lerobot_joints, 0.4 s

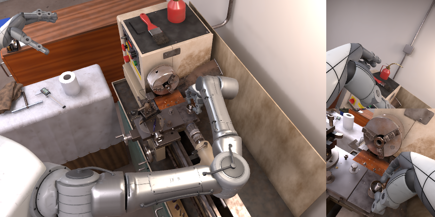R joints 48 67 -46 91 103 -59 -21, 659 -345 243, -16 14 -98, 66 75 0, 12, tips 17 33 122, 17 74 124, 7 48 73, -11 45 65. L joints 54 38 9 141 -126 94 -87, 487 84 642, 37 -85 -37, -91 -27 -31, 104, tips 9 10 133, 25 -112 135, 7 -113 135, -11 -113 131. Torso joints 870. Camera -83 -548 1252, 55 25 -80, 37 -93 -3
{"right_j1.pos": 48.0, "right_j2.pos": 67.3, "right_j3.pos": -46.4, "right_j4.pos": 91.2, "right_j5.pos": 103.2, "right_j6.pos": -58.9, "right_j7.pos": -21.0, "right_grip.pos": 11, "right_thumb_x.pos": 16.7, "right_thumb_y.pos": 32.7, "right_thumb_z.pos": 122.5, "right_index_x.pos": 17.4, "right_index_y.pos": 73.6, "right_index_z.pos": 123.5, "right_middle_x.pos": 6.9, "right_middle_y.pos": 47.9, "right_middle_z.pos": 73.2, "right_ring_x.pos": -10.7, "right_ring_y.pos": 45.2, "right_ring_z.pos": 65.0, "left_j1.pos": 53.7, "left_j2.pos": 38.1, "left_j3.pos": 9.1, "left_j4.pos": 140.9, "left_j5.pos": -126.5, "left_j6.pos": 93.5, "left_j7.pos": -87.2, "left_grip.pos": 100, "left_thumb_x.pos": 8.8, "left_thumb_y.pos": 9.9, "left_thumb_z.pos": 133.1, "left_index_x.pos": 24.9, "left_index_y.pos": -112.5, "left_index_z.pos": 134.8, "left_middle_x.pos": 6.5, "left_middle_y.pos": -112.5, "left_middle_z.pos": 135.3, "left_ring_x.pos": -11.4, "left_ring_y.pos": -113.2, "left_ring_z.pos": 131.3, "t1.pos": 869.6}

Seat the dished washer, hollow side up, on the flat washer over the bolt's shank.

{"right_j1.pos": 46.7, "right_j2.pos": 66.2, "right_j3.pos": -46.7, "right_j4.pos": 90.2, "right_j5.pos": 102.3, "right_j6.pos": -57.8, "right_j7.pos": -22.1, "right_grip.pos": 8, "right_thumb_x.pos": 16.7, "right_thumb_y.pos": 34.7, "right_thumb_z.pos": 121.5, "right_index_x.pos": 17.6, "right_index_y.pos": 70.7, "right_index_z.pos": 122.5, "right_middle_x.pos": 6.9, "right_middle_y.pos": 47.9, "right_middle_z.pos": 73.3, "right_ring_x.pos": -10.6, "right_ring_y.pos": 45.2, "right_ring_z.pos": 65.1, "left_j1.pos": 53.7, "left_j2.pos": 38.1, "left_j3.pos": 9.1, "left_j4.pos": 140.9, "left_j5.pos": -126.5, "left_j6.pos": 93.5, "left_j7.pos": -87.2, "left_grip.pos": 100, "left_thumb_x.pos": 8.8, "left_thumb_y.pos": 9.9, "left_thumb_z.pos": 133.1, "left_index_x.pos": 24.9, "left_index_y.pos": -112.5, "left_index_z.pos": 134.8, "left_middle_x.pos": 6.5, "left_middle_y.pos": -112.5, "left_middle_z.pos": 135.3, "left_ring_x.pos": -11.4, "left_ring_y.pos": -113.2, "left_ring_z.pos": 131.3, "t1.pos": 869.6}
